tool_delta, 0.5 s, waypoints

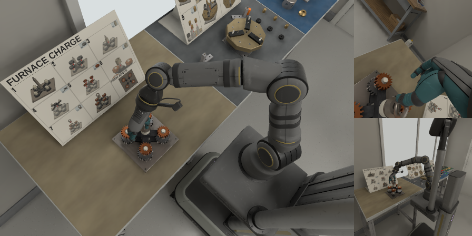R -44 747 275, 0 100 0, -61 0 -79, 31, tips 17 8 104, 13 67 105, 5 36 62. Base. Camera 912, 9 91 40, 99 -10 0

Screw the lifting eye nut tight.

R484495500500501501491t494509500i500501500m500500500 B500500500
